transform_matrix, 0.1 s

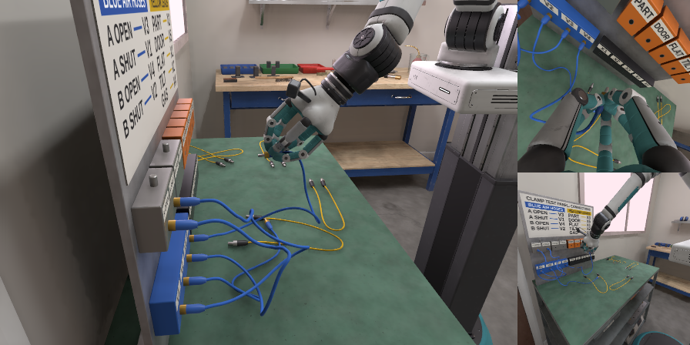R 611 384 265, 67 -1 -74, -16 -98 -13, 3, tips 0 -8 143, 9 -3 143, 4 6 143, -4 13 146, -12 -8 145. Base. Camera 638 1001 520, 1 -90 -45, -100 -1 1
matrix: 0.721 -0.163 0.673 0.611 -0.209 -0.978 -0.013 0.384 0.661 -0.131 -0.739 0.265; gripper: 0.003; thumb: 0.000 -0.008 0.143; index: 0.009 -0.003 0.143; middle: 0.004 0.006 0.143; ring: -0.004 0.013 0.146; little: -0.012 -0.008 0.145
base: 0.000 0.000 0.000

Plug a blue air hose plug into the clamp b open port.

matrix: 0.729 -0.157 0.666 0.615 -0.217 -0.976 0.008 0.420 0.649 -0.150 -0.746 0.278; gripper: 0.000; thumb: 0.000 0.002 0.136; index: -0.008 0.002 0.130; middle: -0.006 -0.008 0.131; ring: 0.005 -0.010 0.129; little: 0.003 0.007 0.132
